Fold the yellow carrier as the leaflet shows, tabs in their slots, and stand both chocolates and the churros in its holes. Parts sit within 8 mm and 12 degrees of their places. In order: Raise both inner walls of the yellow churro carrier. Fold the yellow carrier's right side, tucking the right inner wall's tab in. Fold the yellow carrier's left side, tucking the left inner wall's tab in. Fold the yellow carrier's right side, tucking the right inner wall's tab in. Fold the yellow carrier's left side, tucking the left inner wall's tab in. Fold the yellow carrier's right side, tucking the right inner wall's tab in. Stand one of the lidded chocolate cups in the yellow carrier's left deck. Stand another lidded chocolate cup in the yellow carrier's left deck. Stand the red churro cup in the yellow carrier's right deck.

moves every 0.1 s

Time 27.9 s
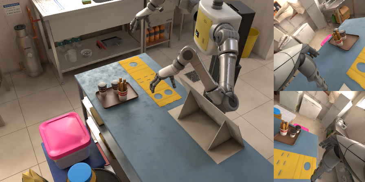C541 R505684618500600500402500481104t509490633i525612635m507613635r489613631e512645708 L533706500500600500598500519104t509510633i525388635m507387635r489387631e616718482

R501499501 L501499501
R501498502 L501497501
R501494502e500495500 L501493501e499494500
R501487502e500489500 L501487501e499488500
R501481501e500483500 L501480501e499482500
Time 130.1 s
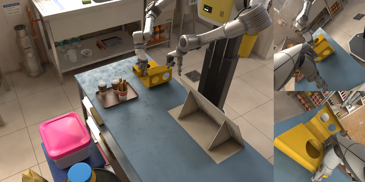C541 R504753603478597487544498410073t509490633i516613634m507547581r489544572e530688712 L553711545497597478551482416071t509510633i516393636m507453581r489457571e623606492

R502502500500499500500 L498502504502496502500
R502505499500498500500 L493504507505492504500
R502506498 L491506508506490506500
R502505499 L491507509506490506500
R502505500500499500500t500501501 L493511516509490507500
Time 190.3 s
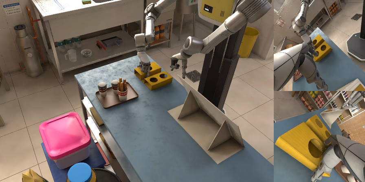C541 R508755596477596486550499413074t509489633i516615633m507545580r489544571e528689706 L559714542497597478550482416072t509510633i516389635m507453580r489456571e618595496

R501503497499497498500i500493502m499507508
R501500497i500494502
R502497498t500503501m499505507
R503495499m499502504
R502495500i500497501m500500502
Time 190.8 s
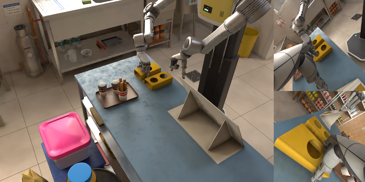C541 R508753595479596484552497415076t509489633i516610635m506553587r489544571e526688706 L559714542497597478550482416072t509510633i516389635m507453580r489456571e619595496

Rm500498499
Ri500498500m501496495
Rt501504501i500499500m501496494
Rm501497495
Ri500501500
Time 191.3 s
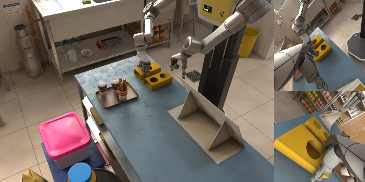C541 R508753595479596484552497415073t509489633i517609635m507548581r489544571e526688706 L559714542497597478550482416072t509510633i516389635m507453580r489456571e619595496

hold
R501500501i500502499
Rt500503501i499502499
hold
R501500500i500503499
hold
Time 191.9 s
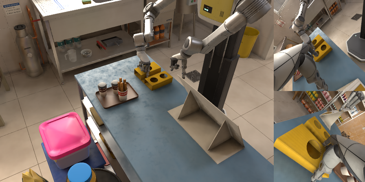C541 R508753595479596484552497415073t509490633i516611635m507547581r489544571e526687706 L559714542497597478550482416072t509510633i516389635m507453580r489456571e619595496

R501498500
R501494500
R501488500
R501480500
R501473500
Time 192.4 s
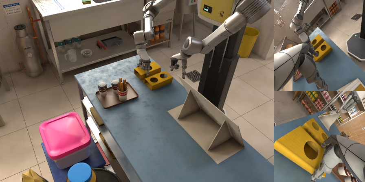C541 R508747595479596484552497415070t509493634i516611635m507547581r489544571e525686706 L559714542497597478550482415072t509510633i516389635m507453580r489456571e619595496

R501468500t500499500
R500465501501499500500t500498499
R495464508502498501500t500497499
R488464512503497502500i500501500
R478467506505498503500
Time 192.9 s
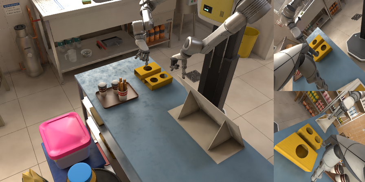C541 R504730598477596486555501416073t509490633i516612634m507547581r489544571e518676710 L559714542497597478550482415072t509510633i516389635m507453580r489456571e619595496

R473471497506499503500
R482482494505500502500
hold
R501499499
hold
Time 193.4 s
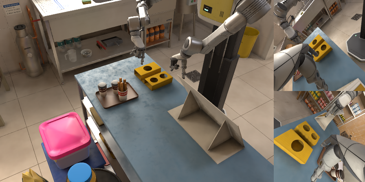C541 R497724597475596492555507417074t509490633i516612634m507547581r489544571e512670706 L559714542497597478550482416072t509510633i516389635m507453580r489456571e619595496

hold
Ri502500500m499500505
Ri505500500m499505524
R501499500i507501500m498531547
Ri507501500m499555545
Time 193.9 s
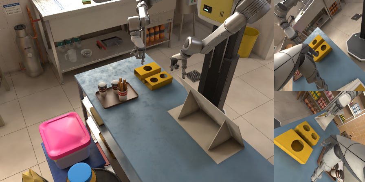C541 R497724597475596491555507417082t509490633i523612634m504563620r489544571e512670706 L559714542497597478550482415072t509510633i516389635m507453580r489456571e619595496

Ri504500501m501556527
Ri502500500m503530508
Rm502516500
hold
R500499498500502500500t500502501i500496501m500498500
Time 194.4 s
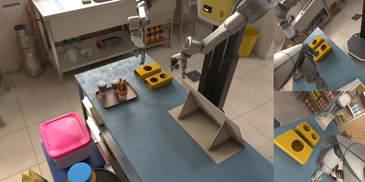C541 R497724597475596491555507417104t509490633i526612635m507612635r489544571e512670706 L559714542497597478550482416072t509510633i516389635m507453580r489456571e619595496

R493496491500506499500t501505501i500492501m500491500
R484493483499511497500t501508501i500489501m500488500
R475493474499515496500t502510500i500495500m500496500
R469496468499518496500i500496500m500496500
R466498465499519496500i500497500
